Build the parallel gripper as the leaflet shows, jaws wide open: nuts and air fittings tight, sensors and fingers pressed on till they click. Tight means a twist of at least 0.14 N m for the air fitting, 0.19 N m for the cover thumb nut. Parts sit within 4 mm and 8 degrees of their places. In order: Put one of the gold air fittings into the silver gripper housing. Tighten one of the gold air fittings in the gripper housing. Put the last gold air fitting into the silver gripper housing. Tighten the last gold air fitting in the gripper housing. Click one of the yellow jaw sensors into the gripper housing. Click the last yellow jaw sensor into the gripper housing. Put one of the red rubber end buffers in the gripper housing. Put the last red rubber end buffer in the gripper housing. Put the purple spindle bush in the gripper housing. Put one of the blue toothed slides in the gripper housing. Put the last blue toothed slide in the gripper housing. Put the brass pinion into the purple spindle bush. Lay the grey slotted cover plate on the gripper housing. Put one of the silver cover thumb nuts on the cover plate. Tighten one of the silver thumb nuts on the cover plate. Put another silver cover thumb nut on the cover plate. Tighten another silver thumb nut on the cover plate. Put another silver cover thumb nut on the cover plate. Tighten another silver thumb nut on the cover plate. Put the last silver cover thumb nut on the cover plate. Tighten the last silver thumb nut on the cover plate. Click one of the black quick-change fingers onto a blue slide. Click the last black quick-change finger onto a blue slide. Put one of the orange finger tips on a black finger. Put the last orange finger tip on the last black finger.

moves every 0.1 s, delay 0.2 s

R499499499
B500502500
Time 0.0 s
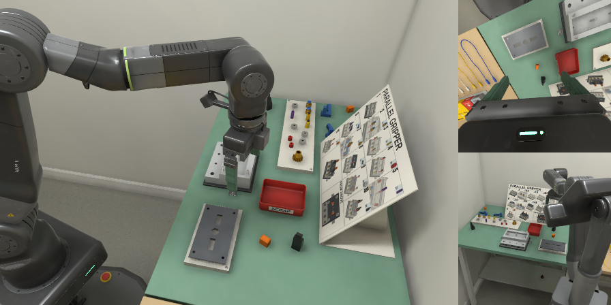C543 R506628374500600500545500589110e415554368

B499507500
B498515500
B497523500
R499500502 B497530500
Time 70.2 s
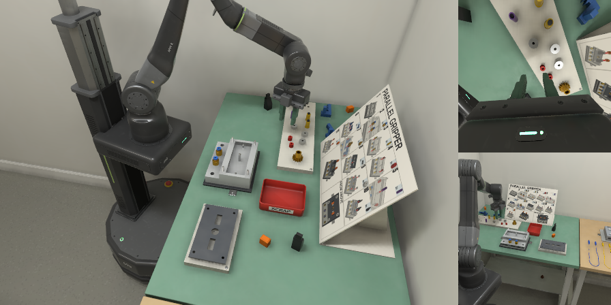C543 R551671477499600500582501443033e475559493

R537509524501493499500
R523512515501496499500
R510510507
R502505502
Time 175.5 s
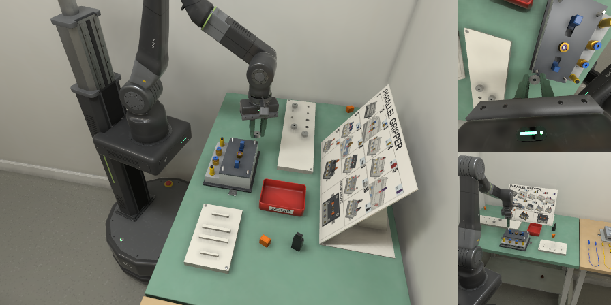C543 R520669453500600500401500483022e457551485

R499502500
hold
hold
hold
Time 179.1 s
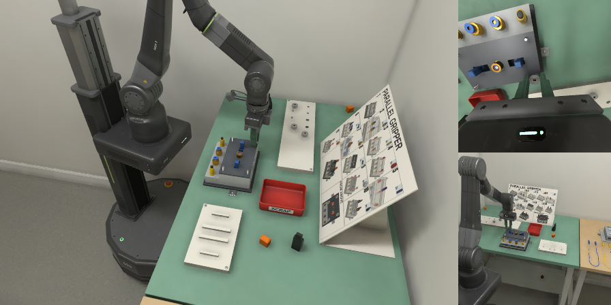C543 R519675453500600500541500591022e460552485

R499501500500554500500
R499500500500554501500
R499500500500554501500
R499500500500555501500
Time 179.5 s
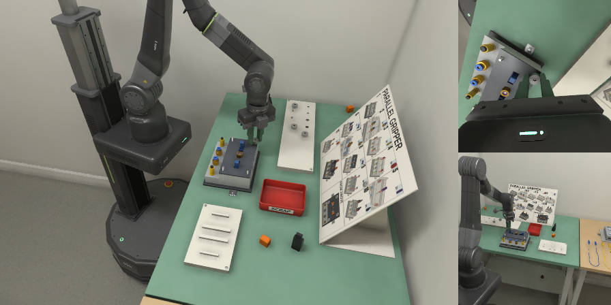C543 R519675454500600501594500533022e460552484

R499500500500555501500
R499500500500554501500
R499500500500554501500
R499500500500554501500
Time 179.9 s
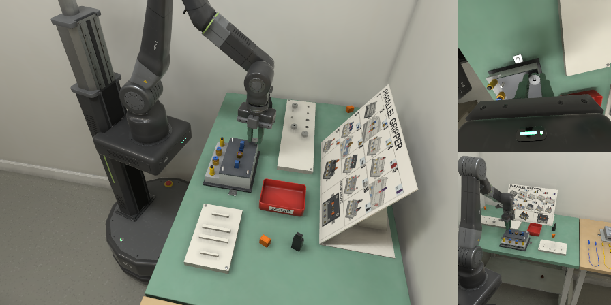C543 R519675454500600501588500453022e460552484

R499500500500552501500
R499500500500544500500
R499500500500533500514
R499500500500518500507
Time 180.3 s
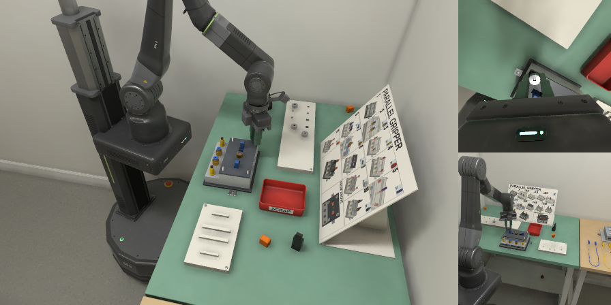C543 R519675453500600501528501404022e460552484

hold
hold
R499500500500500500500
hold
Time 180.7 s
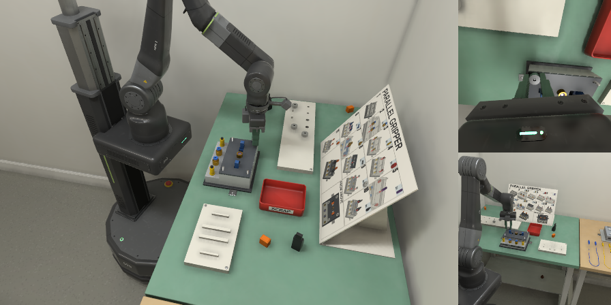C543 R519675453500600500497500400022e460552484

R500499500500498500500
R500499500500486500500
R499499501500473500500
R498500501500458500500
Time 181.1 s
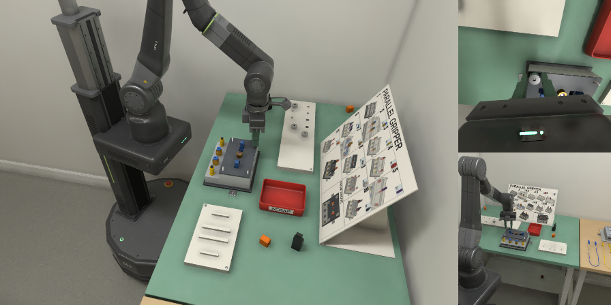C543 R519675453500600501498501400029e460552484

R498500500500447500500
R499500500500443500500
R499499500500442499500
R499499500500441499500
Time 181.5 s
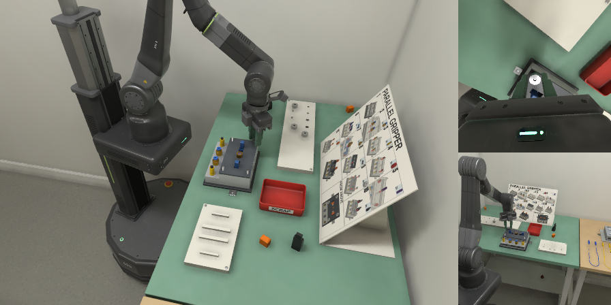C543 R519675453500600500554501416029e460552484

R499499500500441500500
R499500500500442500500
R499500500500442500500
R499500500500442500500
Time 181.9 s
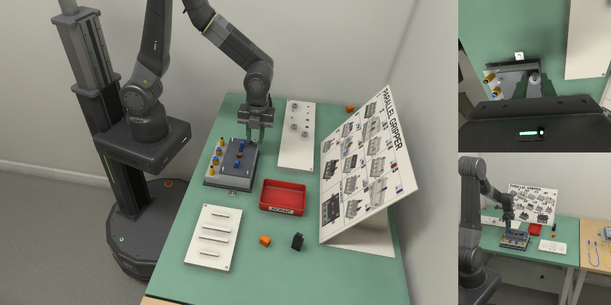C543 R519675453500600500599500488029e460552484

R500499500500442500500
R500499500500441500500
R499499500500441500500
R499500500500442499500
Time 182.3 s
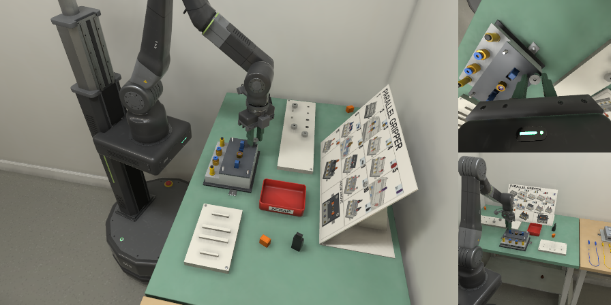C543 R519675453500600500573500569029e460552484

R499500500500442499500
R499499500500442500500
R499499500500442500500
R499500500500441500500
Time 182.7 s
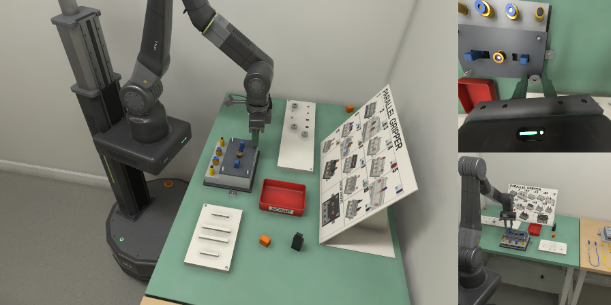C543 R519675453500600500493500600029e460552484

R499500500500441500500
R500500501500442500500
R500499501500442499500
R499499500500442499500
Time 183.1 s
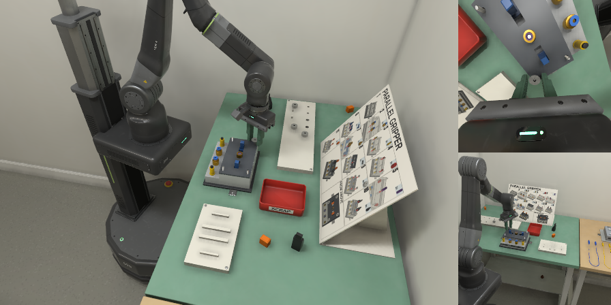C543 R519675453500600501419499558029e460552484

R499499500500442499500
R499499500500441500500
R499499500500443500500
R499500500500453500500
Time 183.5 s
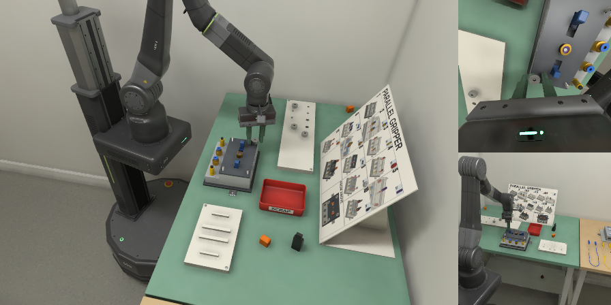C543 R519675453500600501403500475029e460552484

R499500500500465499471
R500499501500480499500
hold
hold
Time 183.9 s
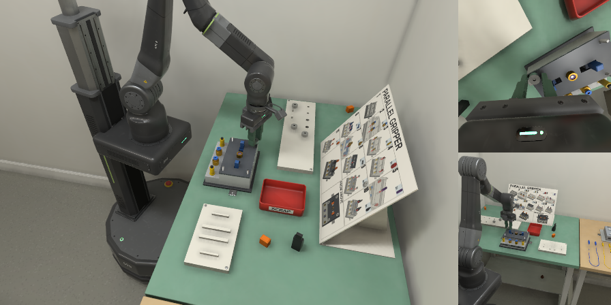C543 R519675453500600500443500418029e460552484

R499500500
hold
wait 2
R499500500500513500500
R499500500500527501500
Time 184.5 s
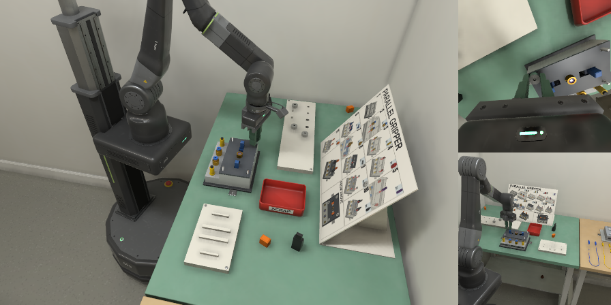C543 R519675453500600500448501415022e460552484

R499500500500540501500
R499500500500549500500
R499500500500553500500
R499500500500554500500
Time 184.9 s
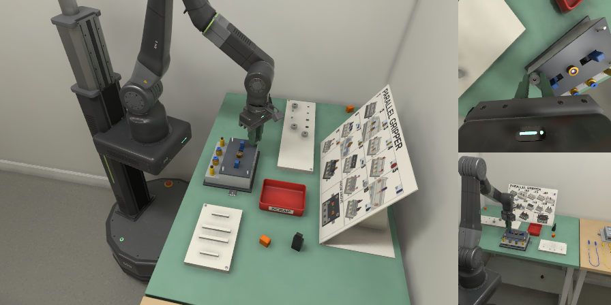C543 R519675453500600501421500439022e460552484

R499500500500554500500
R499500500500554501500
R499500500500554501500
R499500500500555501500
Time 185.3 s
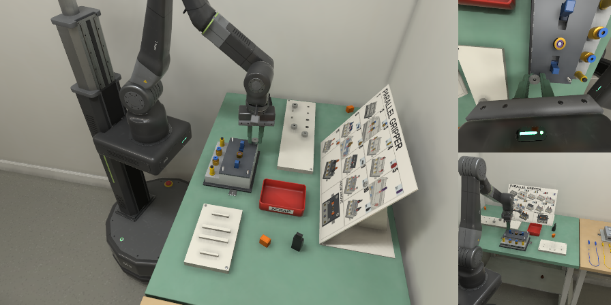C543 R519675453500600501401500515022e460552484

R499500500500555501500
R499500500500554501500
R499500500500554500500
R499500500500554500500
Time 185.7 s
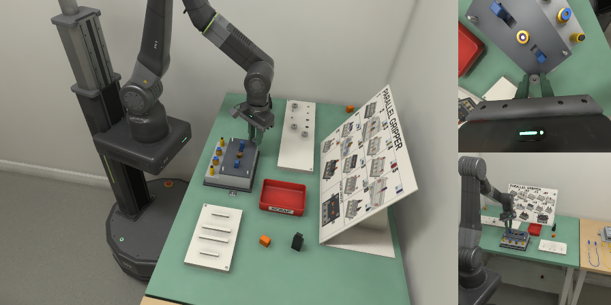C543 R519675453500600500444500583022e460552484

R499500500500554500500
R499500500500555500500
R499500500500555500500
R499500500500554500500
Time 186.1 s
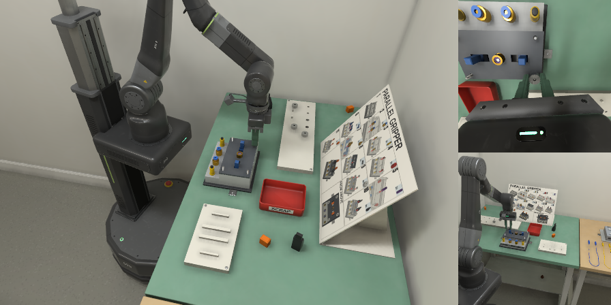C543 R519675453500600500521500598022e460552484

R499500500501554500500
R499500500501554500500
R499500500500554501500
R499500500500555501500
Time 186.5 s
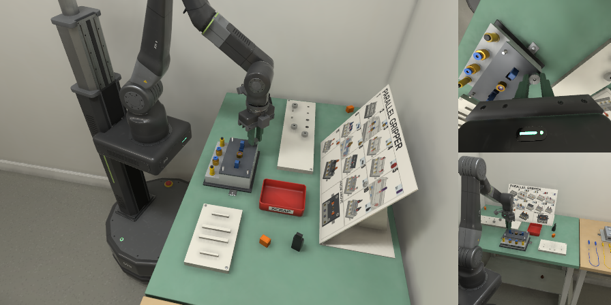C543 R519675453500600500586500551022e460552484

R499500500500555500500
R499500500500554500500
R499500499500554500500
R499500499500554501500
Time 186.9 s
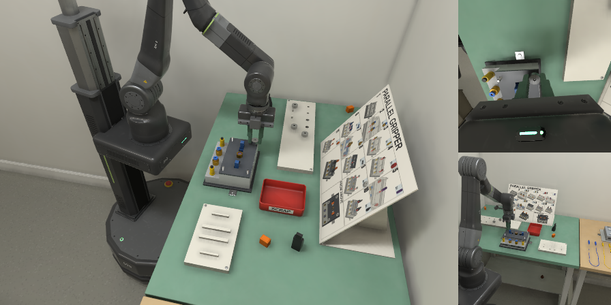C543 R519675453500600501596500472022e460552484

R499500499500554501500
R499500500500553500500
R499500500500545500500
R499500500500533501514
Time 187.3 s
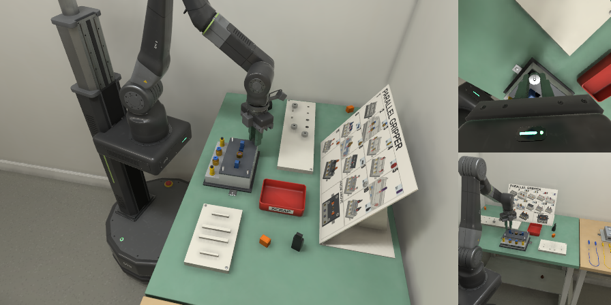C543 R519676453500600501546501411022e460552484

R499500500500518500507
R499500500500506500500
hold
R499500500500497500500
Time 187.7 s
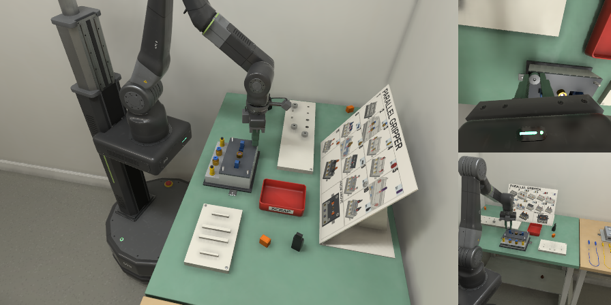C543 R519676453500600501497501400022e460552484

R499499500500486500500
R499499500500473500500
R500499500500458500500
R499500501500447499500
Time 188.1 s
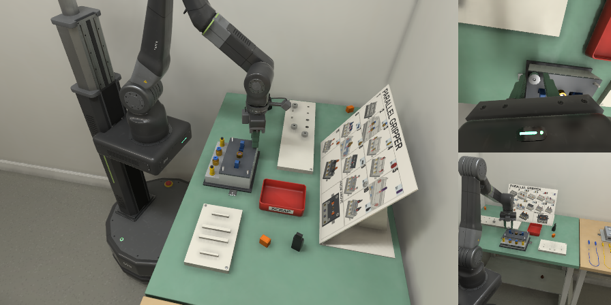C543 R519676453500600501505501400036e460552484

R499500501500443499500
R499499500500442500500
R500499500500441500500
R500500500500441500500
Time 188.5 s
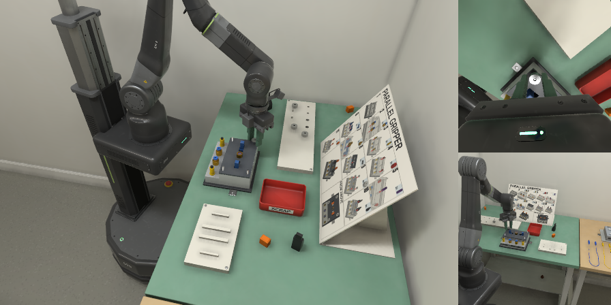C543 R519676453500600500570500429029e460552484

R499500500500442500500
R499499500501442500500
R499499500501442499500
R499499500500442499500
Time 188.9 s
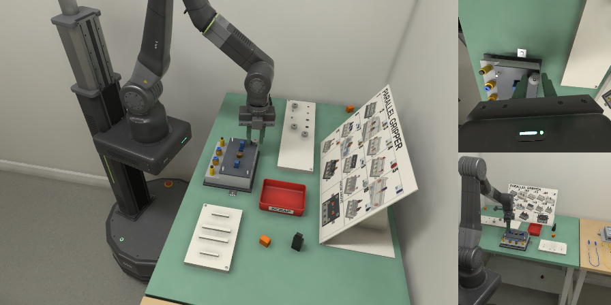C543 R519676453500600500600500509029e461552484

R499499500500441500500
R499500500500441500500
R499500500500442499500
R499500501500442499500
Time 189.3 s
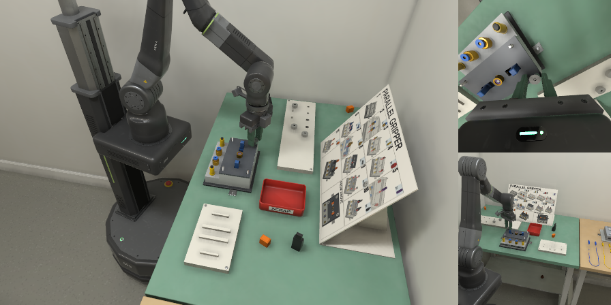C543 R519676453500600501557500582029e460552484

R500499501500442500500
R500499500500442500500
R499499500500441499500
R499500500500441499500
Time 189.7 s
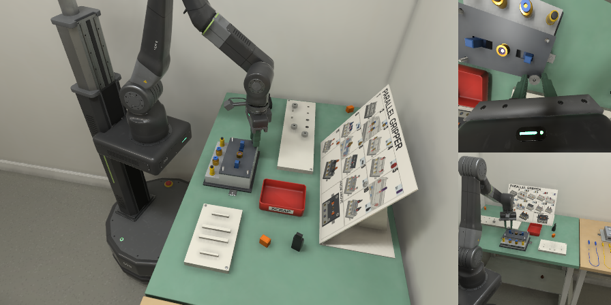C543 R519676453500600501473499596029e460552484

R499500500500442499500
R499500500500442500500
R499499500499442500500
R500499500500442499500
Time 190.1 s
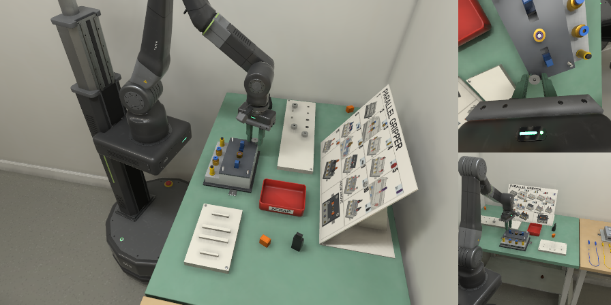C543 R519676453500600501408500540029e460552484

R499499500500442499500
R499499500500443499500
R499499501500452500500
R499500500500465500471
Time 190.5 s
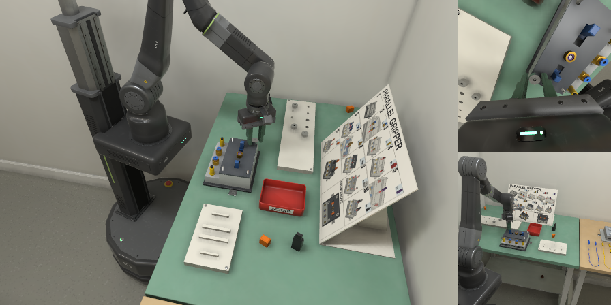C543 R519676453500600501410500456029e460552484

R499500500500481500500
hold
R500499500500499500500
hold
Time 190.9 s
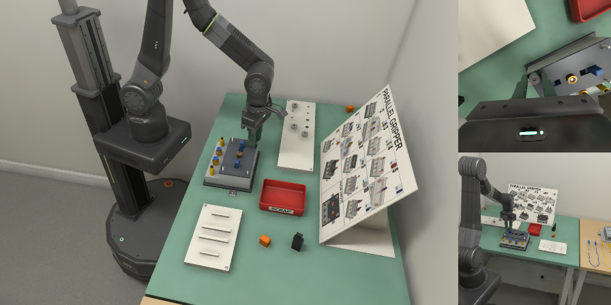C543 R519676453499600501446500416029e460552484

hold
hold
hold
R499499500500513499500
R499499500500529499500
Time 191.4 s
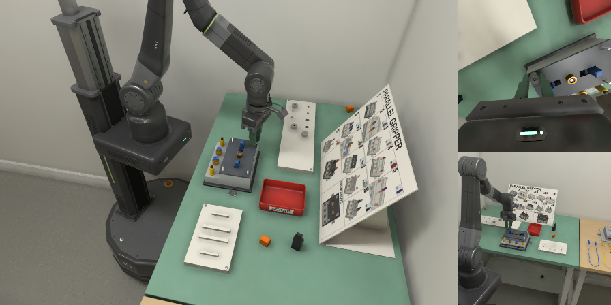C543 R519676453499600500447500415022e461552484

R499499500500543500500
R499499500500553500500
R499499500500557500500
R499499500500558500500
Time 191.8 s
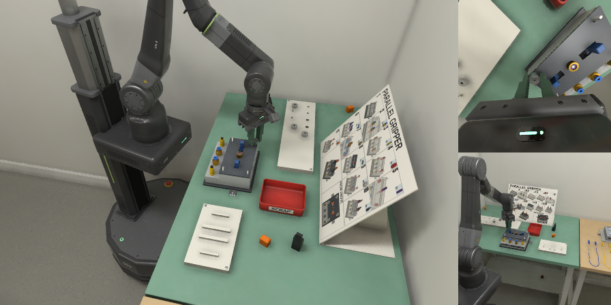C543 R519676453500600500413500450022e460552484

R499499500500559500500
R499499500500559501500
R499499500500558501500
R499499500500558500500
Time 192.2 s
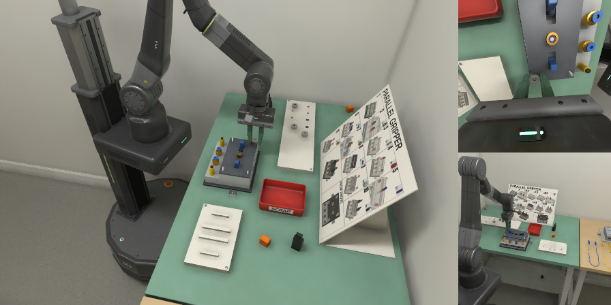C543 R519676453500600500406500535022e460552484

R499499500500558500500
R498499500500558500500
R498499500500559500500
R498499500500559500500
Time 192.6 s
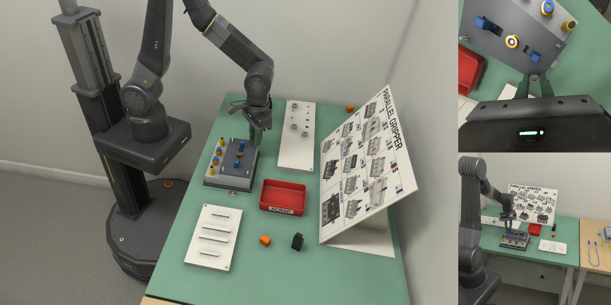C543 R519676453500600500467500594022e460552484

R498499500500558500500
R498499500501558501500
R498499500501559501500
R498499500500559500500
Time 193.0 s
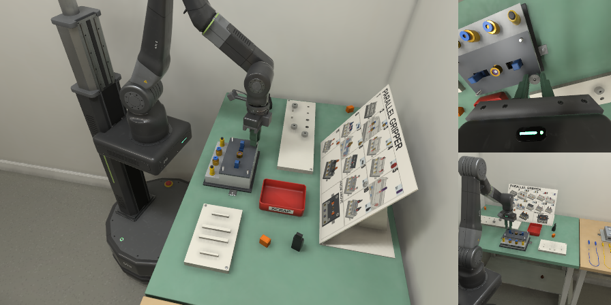C543 R519676453500600500551500586022e460552484

R498499500500558500500
R498499500500558500500
R498499500500558500500
R499499500500558501500
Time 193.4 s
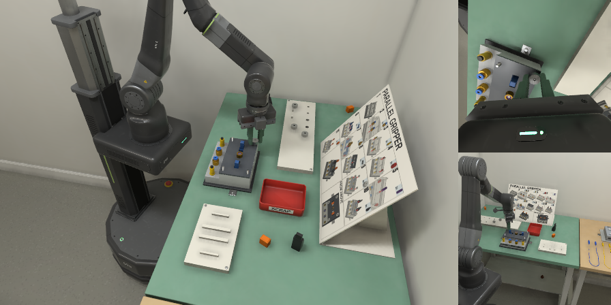C543 R519676453500600501599500515022e460552484

R499499500500559501500
R499499500500559500500
R499499500500558500500
R499499500500556501500
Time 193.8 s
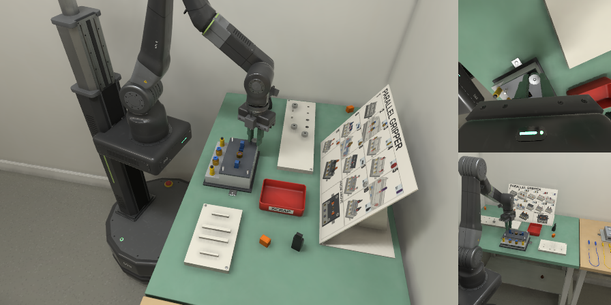C543 R519676453500600501574500433022e460552484

R499499500500547501500
R499499500500536500515
R499499500500520500507
hold
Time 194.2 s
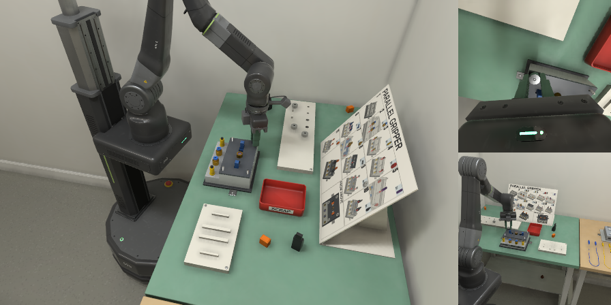C543 R519676453500600500508501400022e460552484

hold
hold
hold
R500500500500498500500
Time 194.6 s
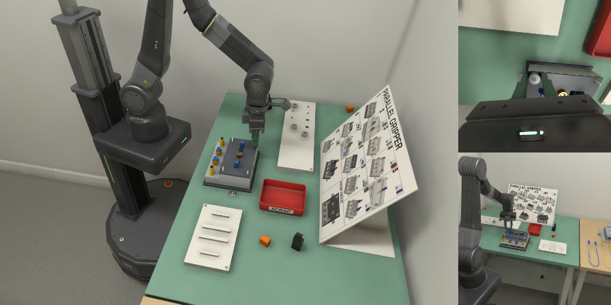C543 R519676453500600500497500400029e460552484

R499500500500487500500
R499499500500473500500
R499499500500459500500
R499499501500448499500
R499500501500443499500
